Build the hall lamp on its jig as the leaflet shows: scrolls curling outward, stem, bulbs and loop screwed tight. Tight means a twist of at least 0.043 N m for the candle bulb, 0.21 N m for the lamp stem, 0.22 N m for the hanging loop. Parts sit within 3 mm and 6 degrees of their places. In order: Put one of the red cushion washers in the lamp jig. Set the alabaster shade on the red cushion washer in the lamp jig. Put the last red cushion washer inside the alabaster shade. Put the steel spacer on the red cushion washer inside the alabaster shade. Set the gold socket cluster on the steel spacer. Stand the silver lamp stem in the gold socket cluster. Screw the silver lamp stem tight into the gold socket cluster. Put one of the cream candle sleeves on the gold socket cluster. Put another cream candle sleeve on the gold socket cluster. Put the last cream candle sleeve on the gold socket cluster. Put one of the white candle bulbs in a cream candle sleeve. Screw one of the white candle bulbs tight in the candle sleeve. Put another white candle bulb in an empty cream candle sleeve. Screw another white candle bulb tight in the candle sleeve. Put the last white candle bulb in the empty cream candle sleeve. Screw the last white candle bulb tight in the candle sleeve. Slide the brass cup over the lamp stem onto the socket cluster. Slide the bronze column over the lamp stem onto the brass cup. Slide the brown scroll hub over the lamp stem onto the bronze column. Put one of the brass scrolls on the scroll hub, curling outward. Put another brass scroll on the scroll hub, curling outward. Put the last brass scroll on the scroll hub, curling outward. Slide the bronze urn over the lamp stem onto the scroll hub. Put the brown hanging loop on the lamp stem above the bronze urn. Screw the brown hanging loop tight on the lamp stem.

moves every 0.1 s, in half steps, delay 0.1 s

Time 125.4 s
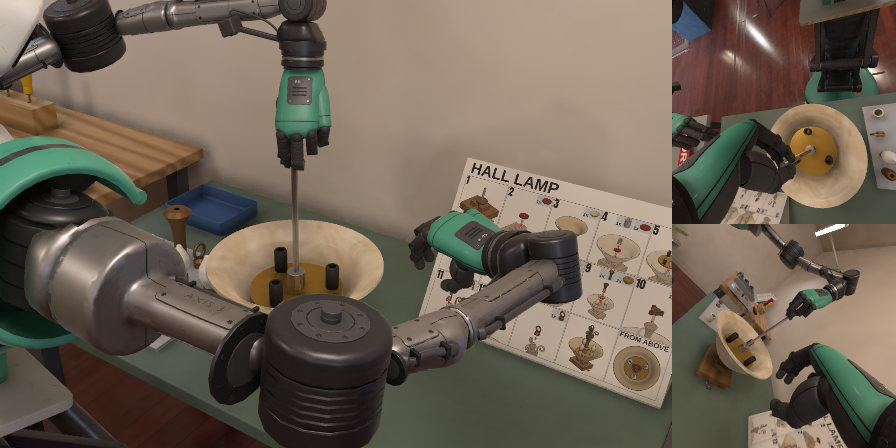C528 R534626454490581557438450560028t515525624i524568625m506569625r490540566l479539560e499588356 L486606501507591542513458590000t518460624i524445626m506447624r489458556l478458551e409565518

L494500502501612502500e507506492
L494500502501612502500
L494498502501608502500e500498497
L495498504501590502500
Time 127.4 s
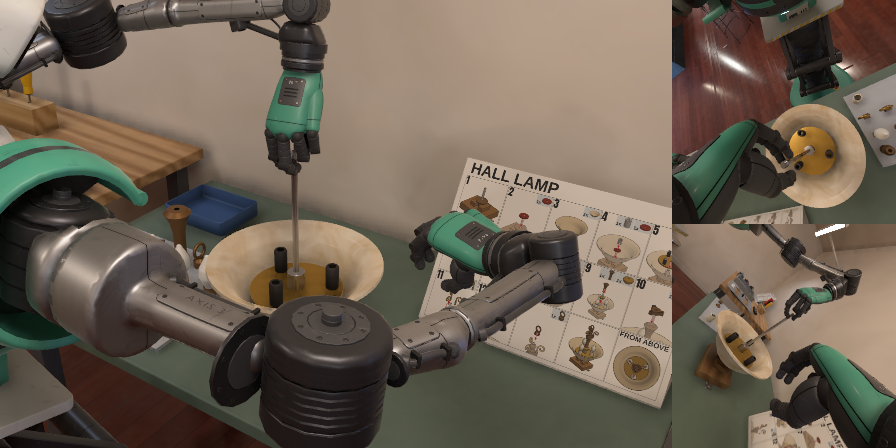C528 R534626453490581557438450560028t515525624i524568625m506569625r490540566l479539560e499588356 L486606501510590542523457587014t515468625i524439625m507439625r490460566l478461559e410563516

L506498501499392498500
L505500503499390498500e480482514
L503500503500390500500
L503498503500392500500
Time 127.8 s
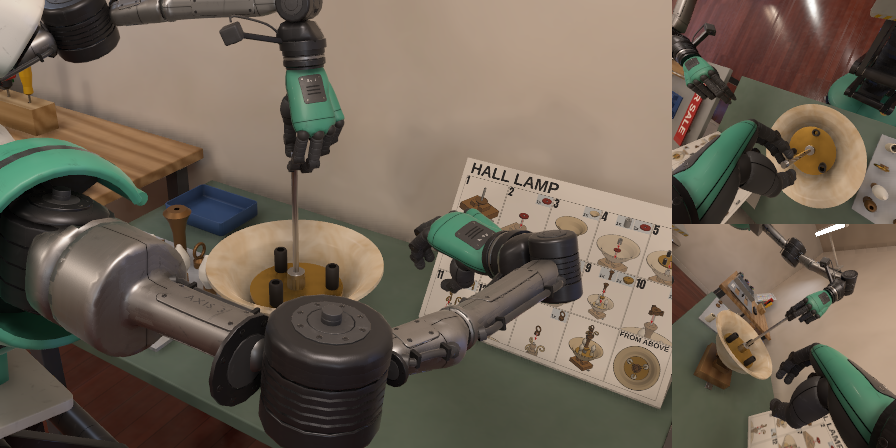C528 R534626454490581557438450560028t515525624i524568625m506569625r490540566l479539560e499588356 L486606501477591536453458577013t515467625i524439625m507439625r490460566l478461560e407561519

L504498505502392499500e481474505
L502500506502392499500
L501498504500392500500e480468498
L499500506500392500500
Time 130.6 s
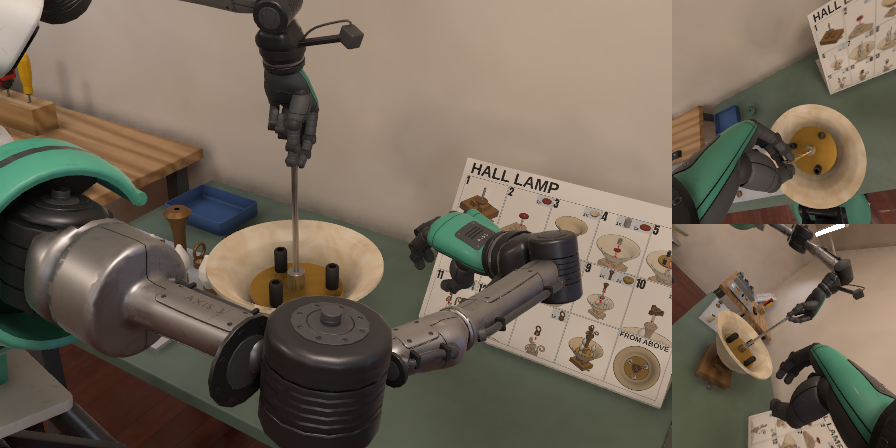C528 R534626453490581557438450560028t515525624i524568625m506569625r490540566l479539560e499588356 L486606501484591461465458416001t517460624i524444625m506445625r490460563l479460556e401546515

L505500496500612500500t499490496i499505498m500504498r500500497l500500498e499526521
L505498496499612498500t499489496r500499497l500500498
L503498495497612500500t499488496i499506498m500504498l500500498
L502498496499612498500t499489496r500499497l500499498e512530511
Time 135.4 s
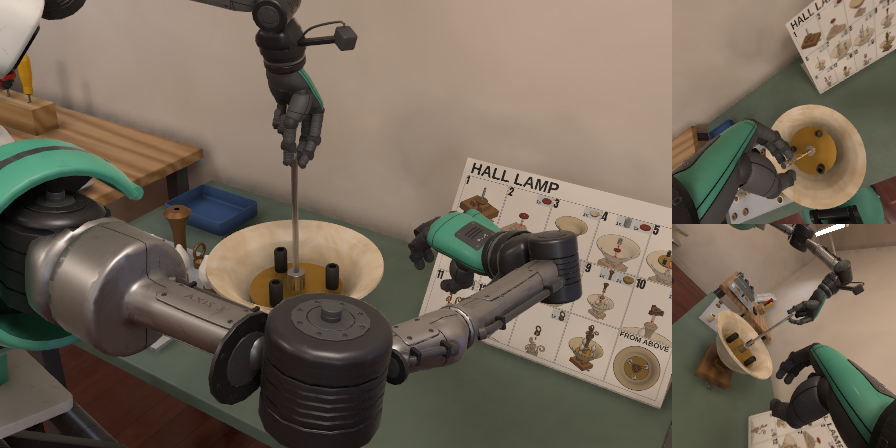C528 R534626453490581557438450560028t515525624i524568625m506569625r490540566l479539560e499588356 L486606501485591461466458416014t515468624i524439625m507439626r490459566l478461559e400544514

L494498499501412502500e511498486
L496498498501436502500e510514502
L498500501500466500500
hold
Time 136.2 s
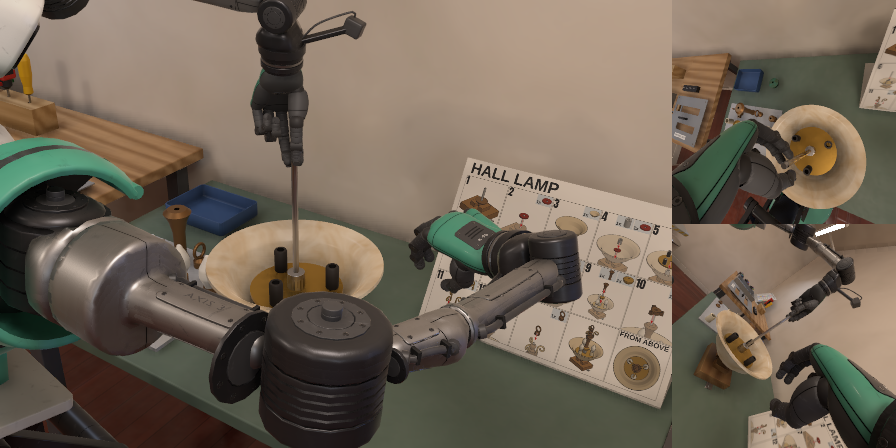C528 R534626453490581557438450560028t515525624i524568625m506569625r490540566l479539560e499588356 L486606501509591459520458411014t515468624i524439625m507439626r490459566l478461559e402543511

L500500500498504501500t500495500i500505500m500506499
L500502500498508501500i500505500m500506500
L500502500500512500500t500496500i500505500m499500500
L500500497500514500500t500501500i500504500
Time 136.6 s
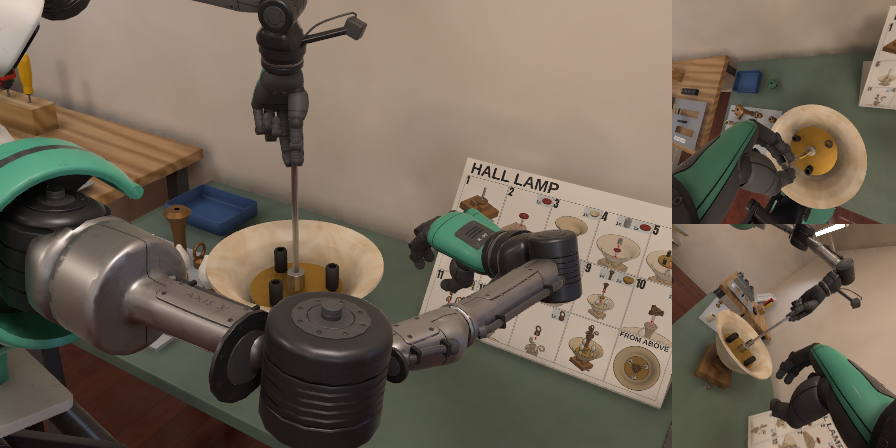C528 R534626454490581557438450560028t515525624i524568625m506569625r490540566l479539560e499588356 L486606501507591458516458411007t515465625i524443626m507442626r490459566l478461559e402544511

L502500499500518500500t501494498i499503499m500503498
L500502500500524500500t501489496i499505497m500506497r500500497l501499498
L500500500499536498500t501492498i499504498m500506498
L500500500499552498500t500491497r500500497l501499497
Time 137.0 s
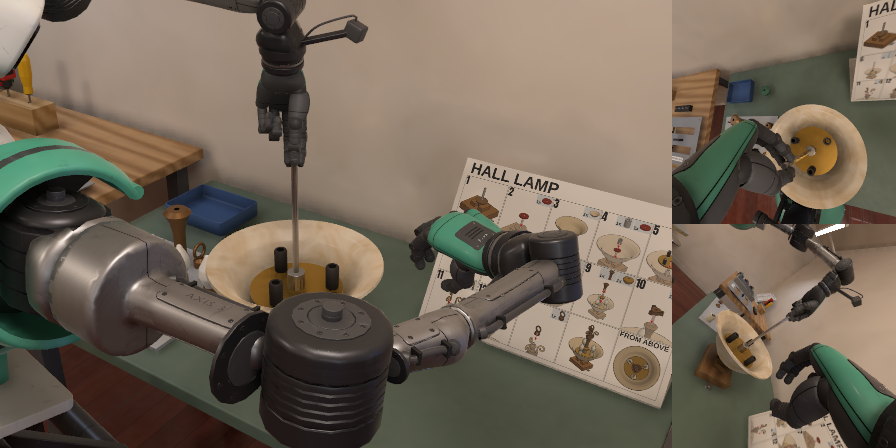C528 R534626453490581557438450560028t515525624i524568625m506569625r490540566l479539560e499588356 L486606501500591458502458409004t515463624i524445625m506443625r490459564l479461558e402545513

L503500500500578500500t500491497i499505498m500506498r500500497e493510516
L506500498500600500500t500489496i498506498m500505498r500500497l500500498
L505500496500610500500t500488496i498507498m500505498r500500497l500500498e496522521
L505500496499612498500t499490497i498506498m500504498r500500497l500500498
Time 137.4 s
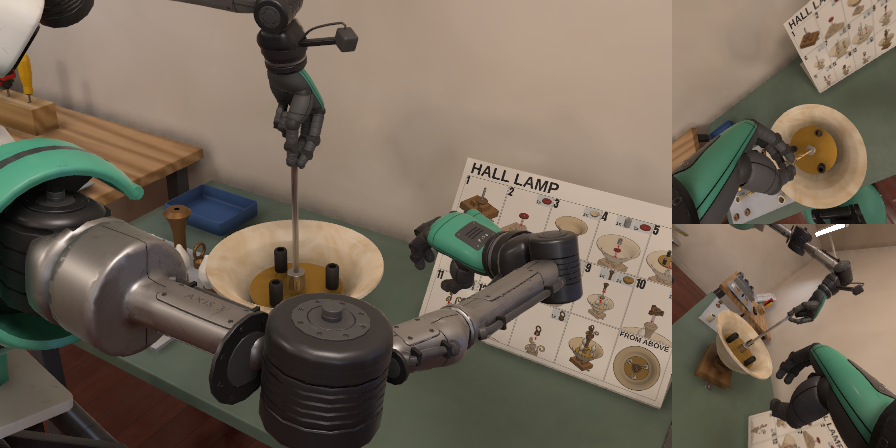C528 R534626453490581557438450560028t515525624i524568625m506569625r490540566l479539560e499588356 L486606501476590465449457425001t518462624i524444625m506446624r490459561l479460555e401547516

L503500495499612498500t498491497i499506498l500499498
L501500494499612498500r500499497l500499498e505528516
L501500494500612500500l500499498
L498500494500612500500t498490497l500499498
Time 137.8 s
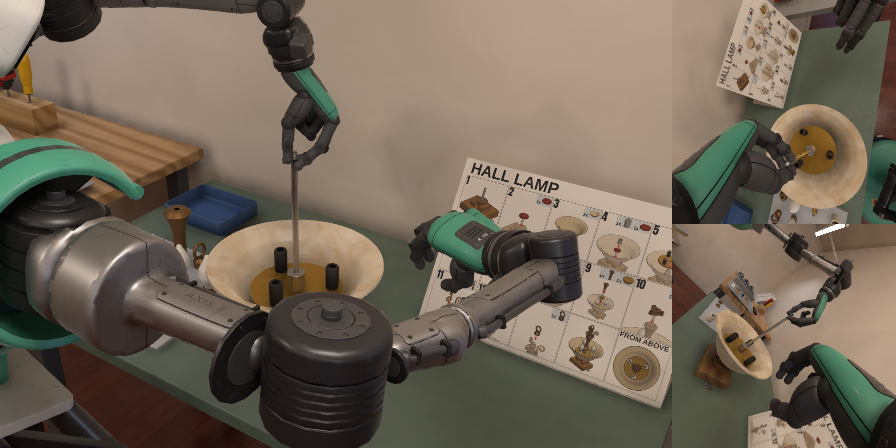C528 R534626454490581557438450560028t515525624i524568625m506569625r490540566l479539560e499588356 L486606501458590494410457487001t518462624i524445625m506446624r490459558l479459553e401554520

L498500494499612498500t498491497m500503499r499499499e518532503
L496500495498612501500
L496500495498612501500r499499499e519524492
Re497504500 L493500495498612501500t498490496m500504498r500499499
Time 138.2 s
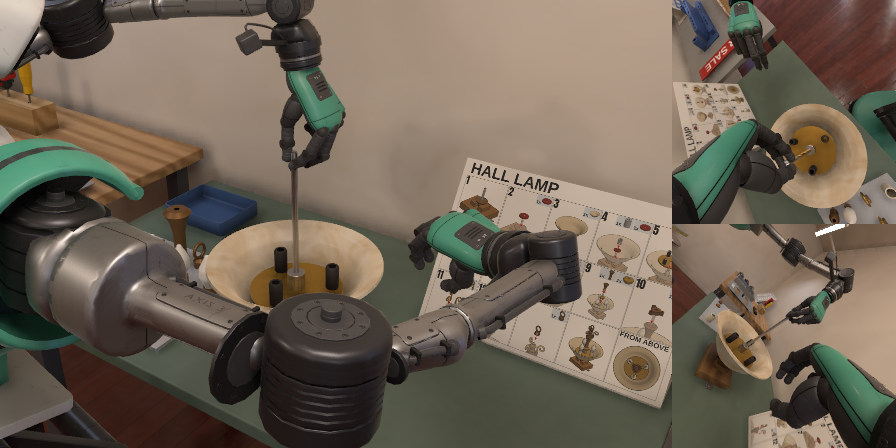C528 R534626454490581557438450560028t515525624i524568625m506569625r490540566l479539560e499588356 L486606501467590527430457557001t518461624i524445625m506446624r490458556l478458551e405560521

L492500496500612500500t498491497m500503498
L492500496500612500500e521518488
L493500498500612500500t498490497e517508486
L492502499500612500500t498492497
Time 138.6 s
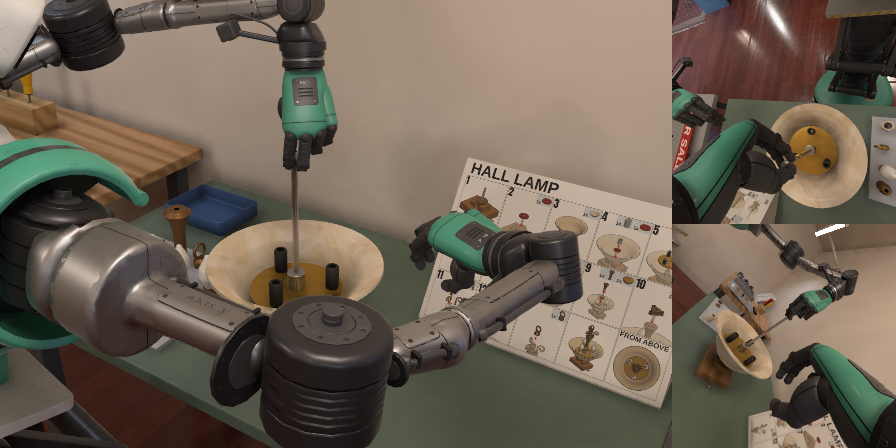C528 R535626454490581557438450560028t515525624i524568625m506569625r490540566l479539560e499588356 L486606501498591542495458590000t519461624i524445625m506446624r490457556l478458551e408564519

L493502501501612502500m500503499
L493500503501612502500t498490497i498506498e511504491
L494500505501612502500t498488496i498506498m500504499e505498493
L495500507501608502500t498490497m500503499e502496496
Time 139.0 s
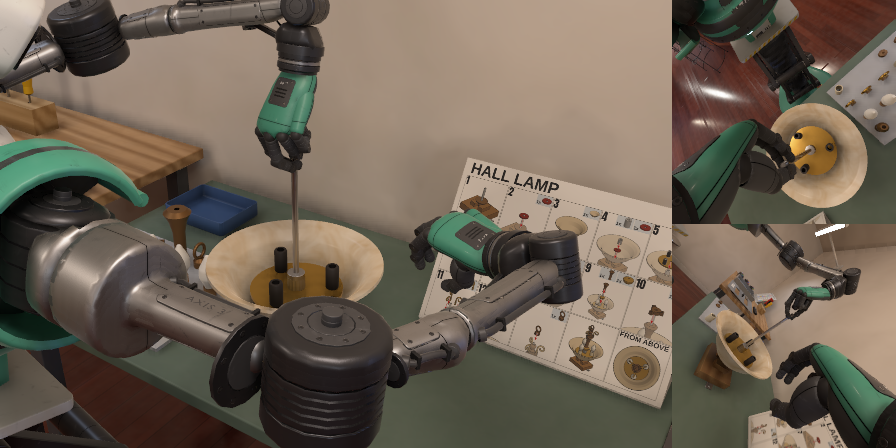C528 R534626453490581557438450560028t515525624i524568625m506569625r490540566l479539560e499588356 L486606501530590530563457565000t519461624i524445625m506447624r490457556l478458551e411566517

L497500505501588502500
L498500504501564502500t497492497i499505498m500502499
L497500503500534500500t497491497i499506498
L498500501500512500500t497489496m500503498
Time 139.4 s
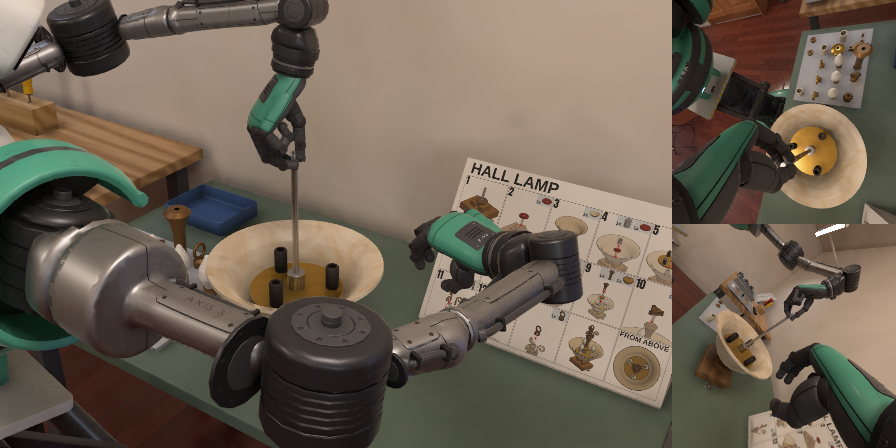C528 R534626453490581557438450560028t515525624i524568625m506569625r490540566l479539560e499589356 L486606501541591509589458519000t519461624i524445625m506447624r490457556l478458551e411566517

Lt498487495i498507497
Lm500504497
Lm500503498
L497498500t497496497i499500499m501497499r500501502l500501501
L497494500t496510500i500489500m501486501r500502506l500501503
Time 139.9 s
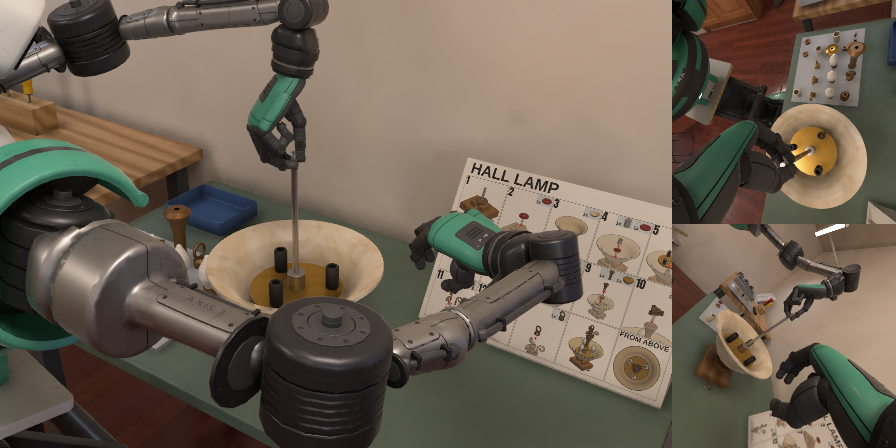C528 R535626453490581557438450560028t515525624i524568625m506569625r490540566l479539560e499589356 L486607501541591508589458517000t519460624i524445625m505447624r490457556l478458551e411566517

Re500498500 L496478501t496520501i501483501m501479502l501503506e496478495
L494460502500496500500t496522501i501482500m500480502l501502507e496462488
L496452501501476502500t499514501i500488500m500488501r500500502e502464480
L496454501501454504500r500500502
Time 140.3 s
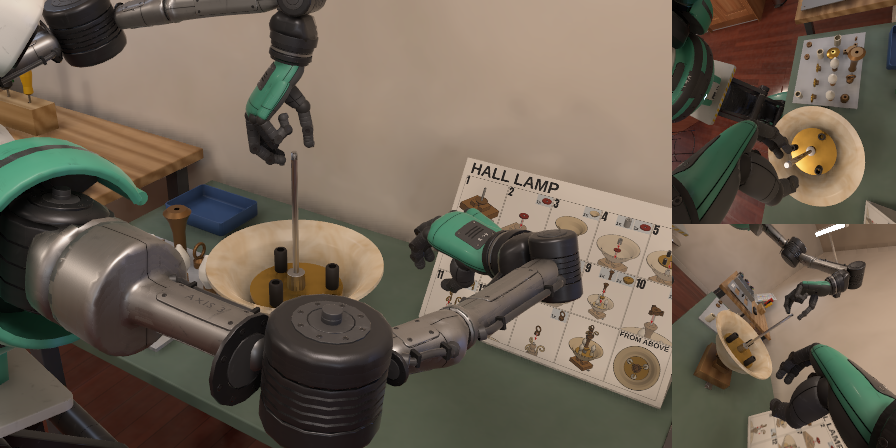C528 R534626454490581557437450560028t515525624i524568625m506569625r490540566l479539560e499588356 L485601502541591509589458520037t515479624i525428625m506427625r490459562l479461558e410562516

L492456506501434507500t500501500m500499500r500500502
L486458514500422510500r500500502
L482462522500416510500r500500502
L479468525500414510500e493486501
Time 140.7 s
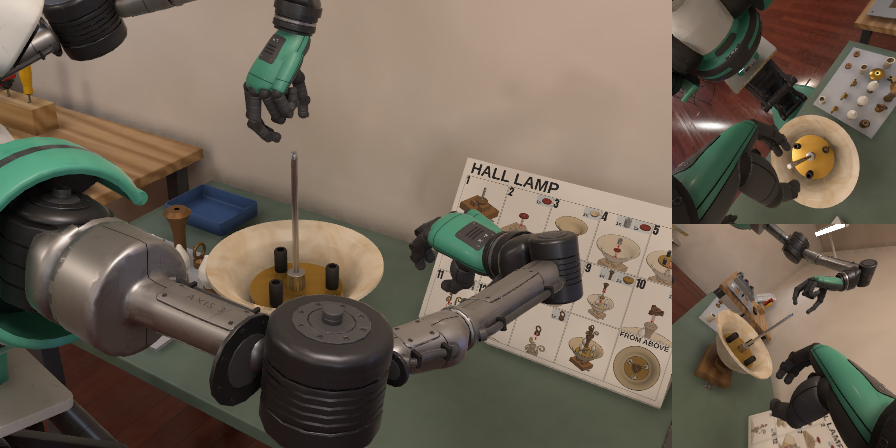C528 R535626453490581557438450560028t515525624i524568625m506569625r490540566l479539560e499588356 L482592504526593527570463561042t515482624i524424625m506424625r490459564l479461559e411558512

L480476526498414510500e486488509
L483482527495414509500r500500501e483496517
L486492527493414508500e479502528
L486500527492414506500e467504539
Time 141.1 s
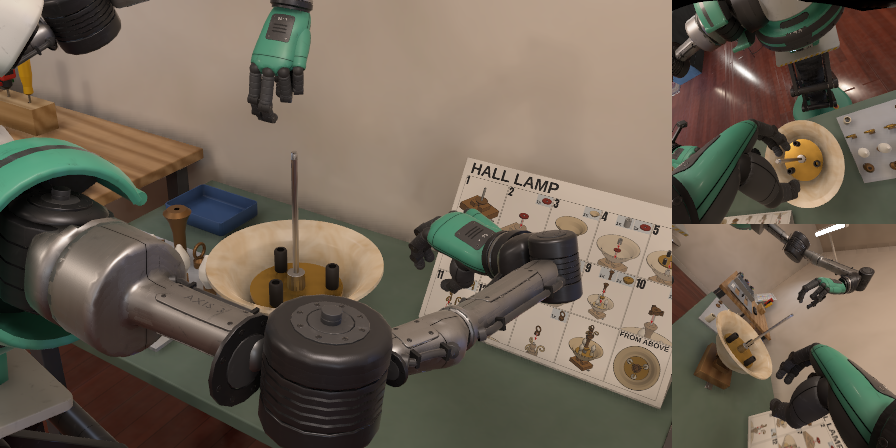C528 R534626453490581557438450560028t515525624i524568625m506569625r490540566l479539560e499588356 L477587510498595533522468592042t515482624i524424625m506425625r490459566l479461559e409556514

L486506527491414505500e455502547
L485514525491414505500e445508553
L486522521490414503500e441518558
L490528519490414500500e430518557
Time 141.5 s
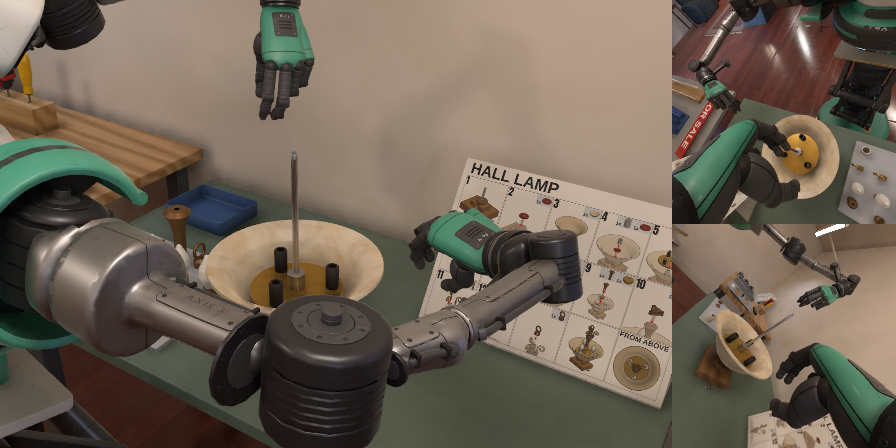C528 R534626453490581557438450560028t515525624i524568625m506569625r490540566l479539560e499588356 L474590515477596519463474589042t515482624i524424625m506425625r490459566l479461559e401557523

L491536518489414499500e423512552
L493542513489414496500e421508546
L493548508489414496500e419504537
L494552502491414495500
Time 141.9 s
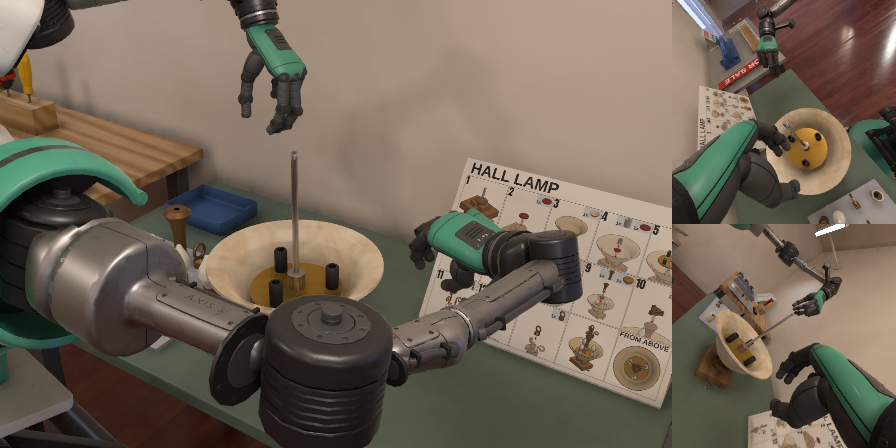C528 R534626454490581557438450560028t515525624i524568625m506569625r490540566l479539560e499588356 L472598517474596495416480551042t515482624i524424625m506425625r490459566l479461559e386560534

L497560500492414493500
L502564493492414491500
L506568488494416489500e463476499
L507566484495420491500
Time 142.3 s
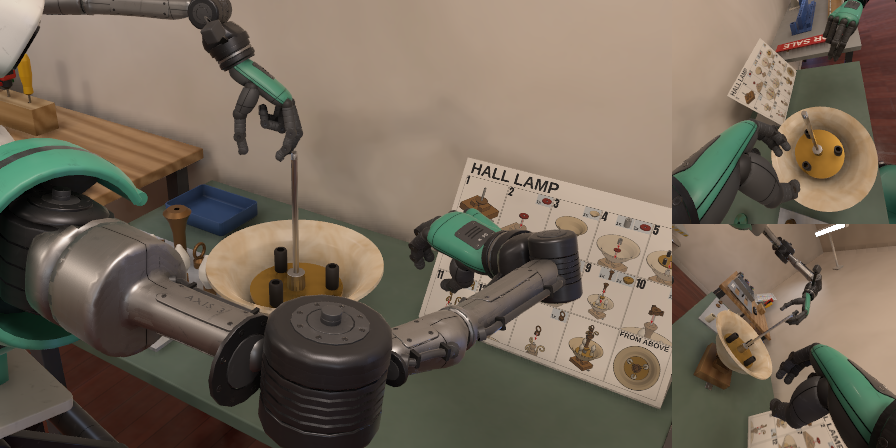C528 R534626454490581557438450560028t515525624i524568625m506569625r490540566l479539560e499588356 L473611516489596476401486492042t515482624i524424625m506425625r490459566l479461559e371560539

L509566480497424490500
L511570476500428490500
L513574471501428492500e549506491
L519582466502424493500e575552501
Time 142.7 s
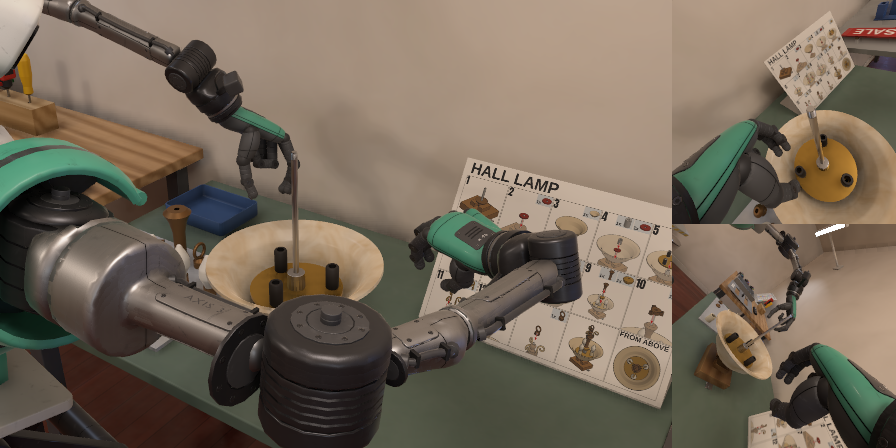C528 R534626453490581557438450560028t515525624i524568625m506569625r490540566l479539560e499588356 L476626511509596474419492442042t515482624i524424625m506425625r490459566l479461559e372553535

L525586461502420490500
L528584459506418488500
L527576460507424489500e616562455
L522566470505444493500e586572464
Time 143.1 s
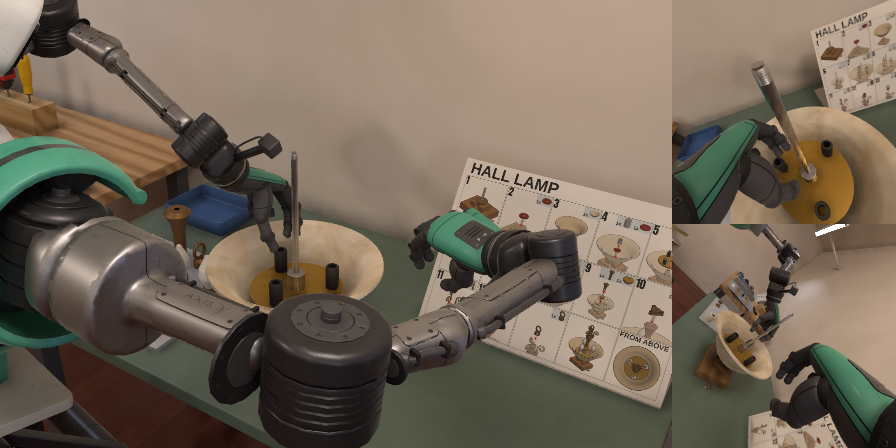C528 R534626454490581557438450560028t515525624i524568625m506569625r490540566l479539560e499588356 L481644504528595486464498407042t515482624i524424625m506425625r490459566l479461559e391563532

L515558483503466497500e554572477
L511546494e526566491
L506540495e510558500
L504518499
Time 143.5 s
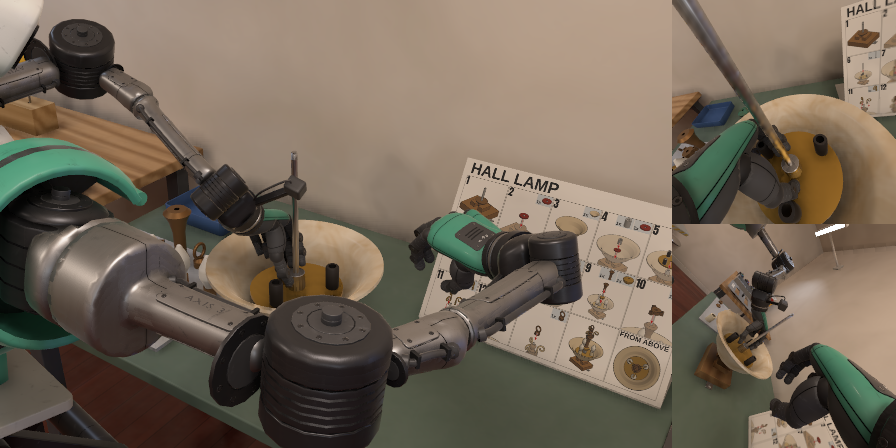C528 R534626453490581557438450560028t515525624i524568625m506569625r490540566l479539560e499588356 L484656501532595495484500401042t515482624i524424625m506425625r490459566l479461559e403578527

L502504499
hold
hold
Lt500497500i500503500m500504500
Lt500496500i500504500m500505500
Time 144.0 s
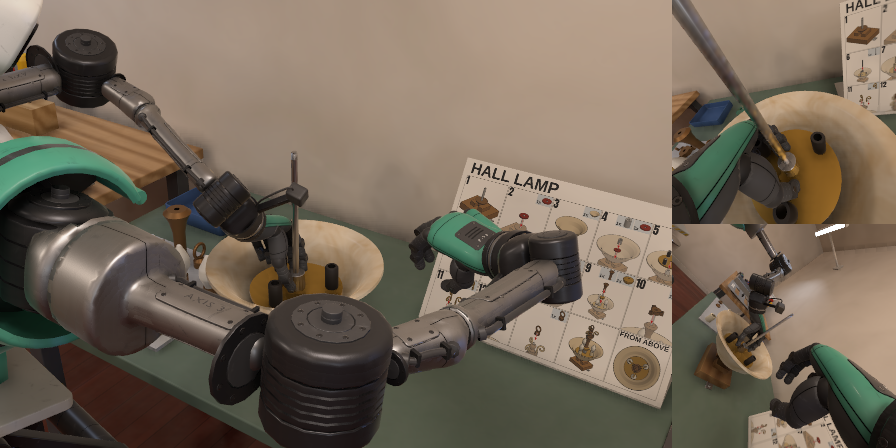C528 R534626453490581557438450560028t515525624i524568625m506569625r490540566l479539560e499588356 L485657500532595495484500401042t515481624i524424625m506425625r490459566l479461559e404581527

Lt500496500i500504500m500505500
L500498500500504500500t500496500i500504500m500505500e495508507
L500498503500508500500t500497500i500504500m500505500e489512512
L500500503500514500500t500497500i500504500m500505500e483514514
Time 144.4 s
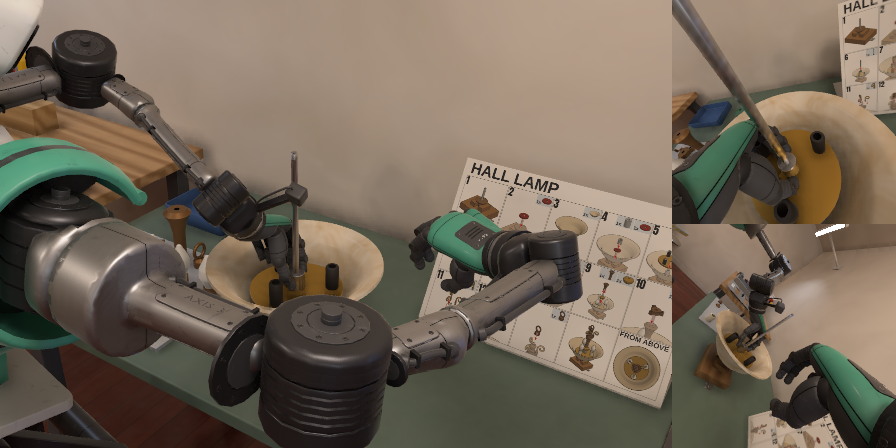C528 R534626453490581557438450560028t515525624i524568625m506569625r490540566l479539560e499588356 L485657500532595494482500402031t515477624i524430625m506431625r490459566l479461559e403582528

L501498502500520500500t500496500i500504500m500499500
L500500500500528500500i500504500m500498500
L501500502500536500500t500496500i500504500
L503500503499538498500t500496500i499499500
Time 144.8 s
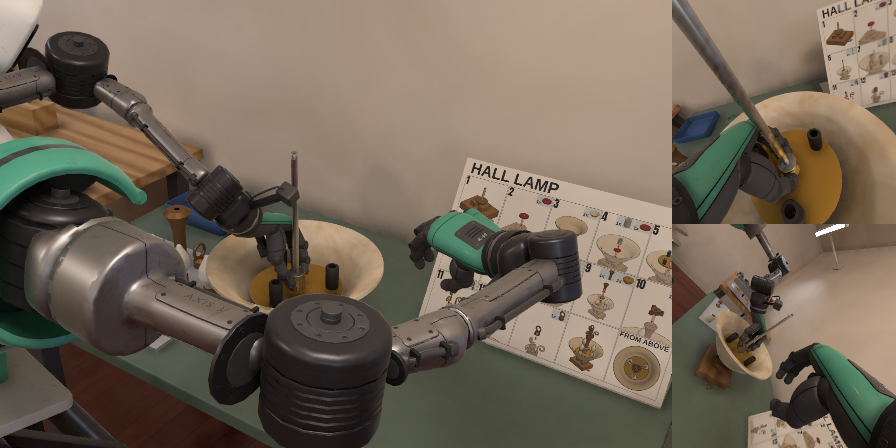C528 R534626453490581557438450560028t515525624i524568625m506569625r490540566l479539560e499588356 L485657501530595489466500406026t515473624i524433625m506431626r490459566l479461559e399583531

L501500504499538498500t500499500
L498500504500538500500t500490497i499506498m500506498r500500499
L499498506500538500500t502475491i499514496m500513495r500500497l500499498e471488515
L501498504500538500500t504463483i498521493m499519492l501500497
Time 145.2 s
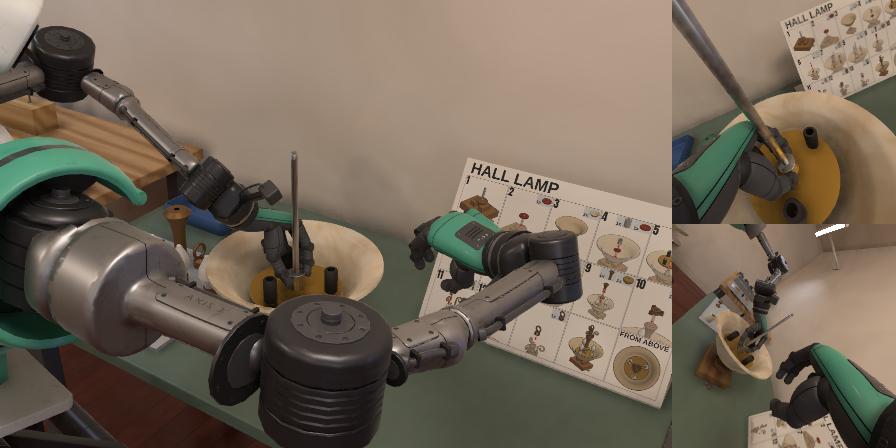C528 R534626453490581557438450560028t515525624i524568625m506569625r490540566l479539560e499588356 L485657501526595481440500420023t516471624i524433625m506432625r490460565l479461559e392582535

L501498504500538500500t504463482i497520493r500500497l501500497
L502498506499540498500i497520493m499518492r500500497l501499498
L502498506499540498500r500500497l501500498e482484507
L502498506500538500500i497520493r500500497l500500498
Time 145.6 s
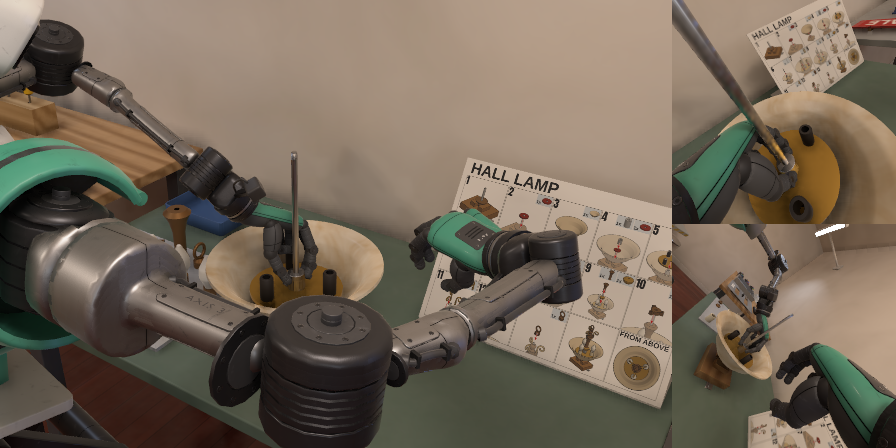C528 R534626453490581557438450560028t515525624i524568625m506569625r490540566l479539560e499588356 L485657501519595474420500440020t516469624i524435625m505434625r490460561l479460556e387580538

L502498506500538500500r500500497l500500498
L502498506500538500500
L503498503500538500500r500499498l500499498
L503498503498538501500
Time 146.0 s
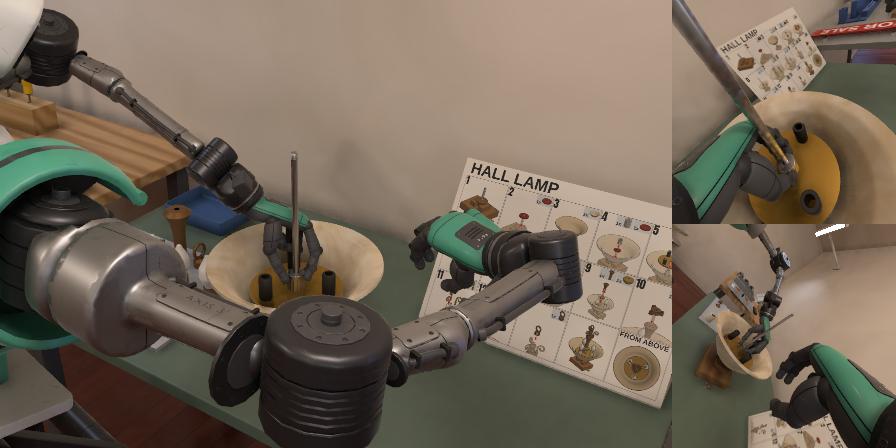C528 R534626453490581557438450560028t515525624i524568625m506569625r490540566l479539560e499588356 L485657501511595470406500466020t517469624i524435625m505434625r490460558l479460553e386576538

L503498503498538501500e505490496
L503498503500536500500t503464483r499499499l500499499
L503498503499532498500
L503498503499520498500
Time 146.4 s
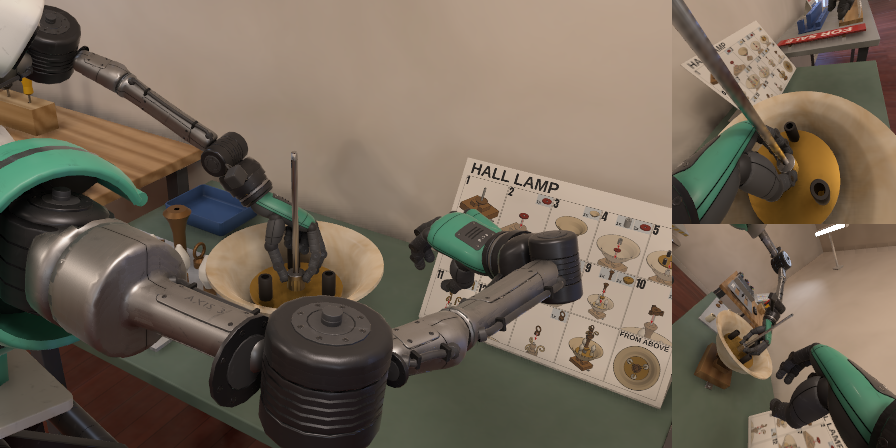C528 R534626453490581557438450560028t515525624i524568625m506569625r490540566l479539560e499588356 L485657501502595468400500493020t517469624i524435625m505434625r490459557l478459552e387575537

Lr500499499l500499499
hold
hold
L501496502500498500500t501475491i498514496m500512496
L500496500500494500500t500494498i499503499m500503499
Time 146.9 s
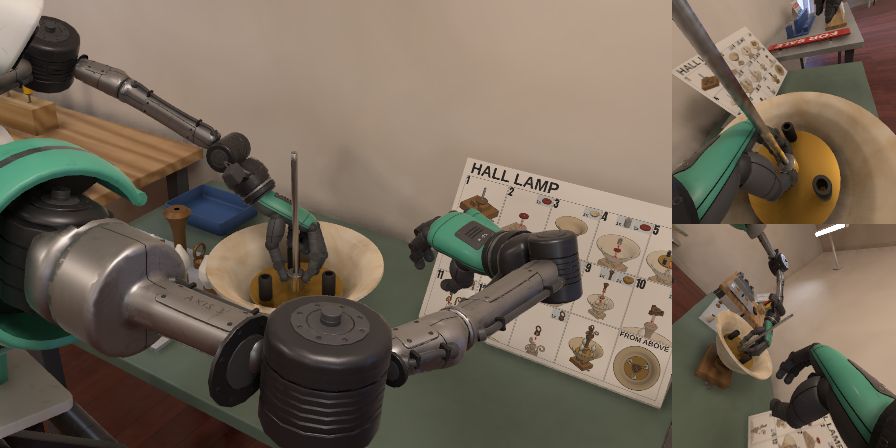C528 R534626453490581557438450560028t515525624i524568625m506569625r490540566l479539560e499588356 L485657501501595467400500499020t517469624i524435625m505434625r490458556l478458551e386579538

L500496500500492500500t500501500i500499500m500499500
L500498500500490500500t500501500i500498500m500499500
L498498501501482502500t500501500i500498500m500498500
L497500500500474503500t500501500i500498500m500497500e505474493
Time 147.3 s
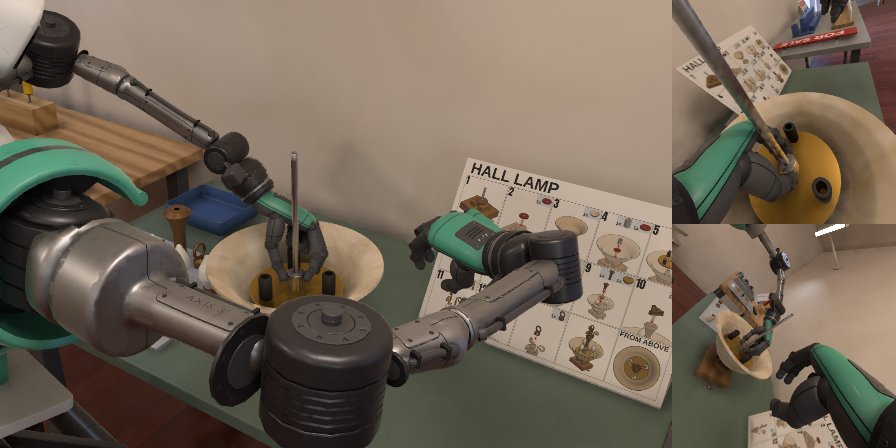C528 R534626453490581557438450560028t515525624i524568625m506569625r490540566l479539560e499588356 L486657501503595468400501493024t516472624i525433625m505433625r490458556l478458551e386576538

L496500498498464501500t500507500i500494500m500494500r500501502l500502502e493502503
L495502497500456500500t499507500i499495500m501496500r500503503l500501502e484538513
L496500498500450500500t499505500i499497500m501499500r500502506l501502505
L497500500500442500500t499501500i499501500l501501503
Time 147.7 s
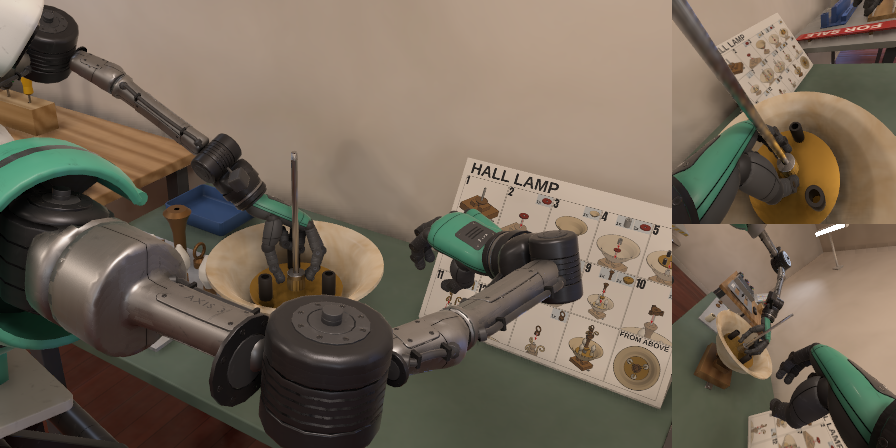C528 R534626453490581557438450560028t515525624i524568625m506569625r490540566l479539560e499588356 L485657501510595469405499469035t516477624i524428625m505428625r490459558l478459552e385576538

L499498498500426500500i500501500r500500503l501502504
L498500494502414499500r500500502l501501503e543530480
L498502494502408499500r500500503
L499500493500412500500m500499500l500500502e573522459
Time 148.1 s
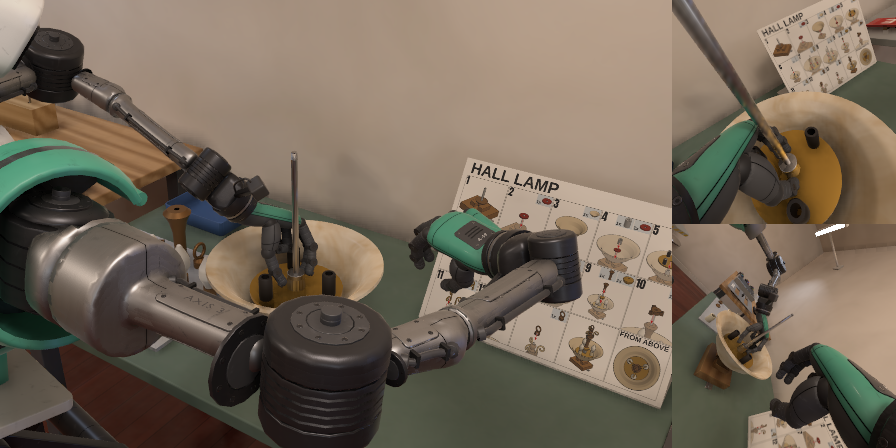C528 R534626453490581557438450560028t515525624i524568625m506569625r490540566l479539560e499588356 L485657501524594478433500426035t515479624i524428625m506429625r490460562l479461557e388584537

L501502494501426502500r500500502
L500500497501446502500r500500502l500500501
L499502498500472503500l500500501
L499502498
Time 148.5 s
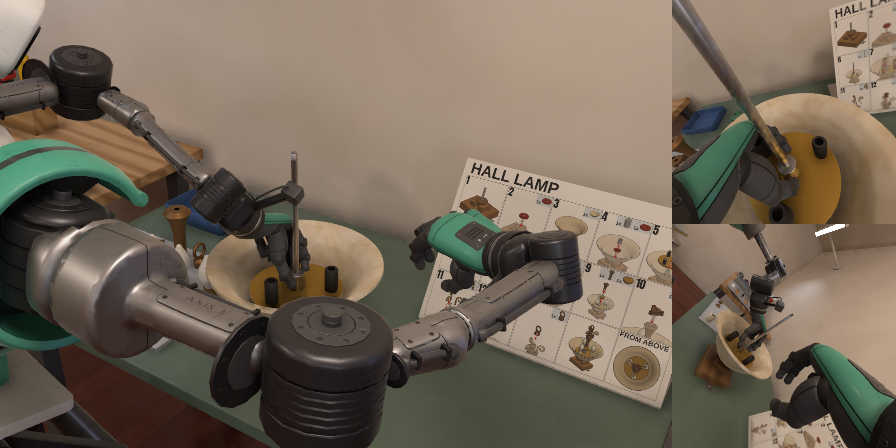C528 R535626453490581557438450560028t515525624i524568625m506569625r490540566l479539560e499588356 L485657501533594494481500402035t515479624i524428625m506428625r490460565l479461559e401589530

hold
hold
hold
Lt500499500i500502500m500501500
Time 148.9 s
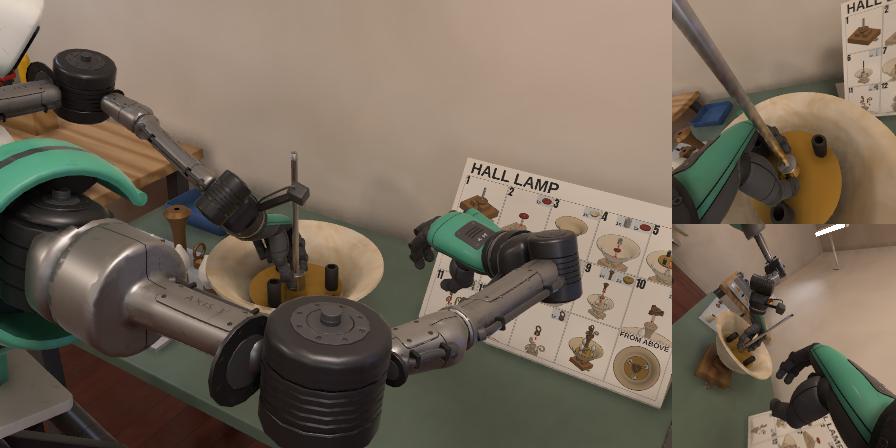C528 R534626453490581557438450560028t515525624i524568625m506569625r490540566l479539560e499588356 L485657501532595495484500401036t515479624i524428625m506428625r490460566l478461560e402589529

Lt500495500i500505500m500505500
Li500505500
Lt500496500i500505500m500505500
Lt500496500i500505500m500505500
Lt500496500i500505500
